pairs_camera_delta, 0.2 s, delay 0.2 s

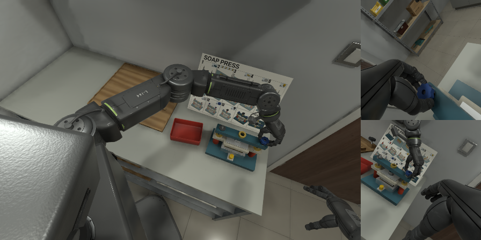R 355 242 460, -25 37 90, 32 -84 43, 81, tips 13 -10 103, 18 89 104, 3 90 105, -11 90 102, -24 88 86. L 337 79 659, -6 53 85, -77 -56 30, 25, tips 15 -20 104, 21 -58 105, 4 -57 105, -8 -34 49, -18 -34 44. Base. Camera 753, 4 -55 -83

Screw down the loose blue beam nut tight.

R: position x=+1 y=+1 z=+0 rotation rx=+0.0 ry=-0.1 rz=+0.0 thumb thumb_x=+0 thumb_y=+0 thumb_z=+0 | L: position x=+0 y=+1 z=-1 rotation rx=-1.1 ry=-0.4 rz=-1.8 grip=+4 thumb thumb_x=-3 thumb_y=+2 thumb_z=+0 index index_x=+0 index_y=-1 index_z=+0 middle middle_x=+0 middle_y=-4 middle_z=+0 ring ring_x=+0 ring_y=+0 ring_z=+1 little little_x=+0 little_y=+0 little_z=+1 | base forward=+0 left=+0 turn_left=+0.0
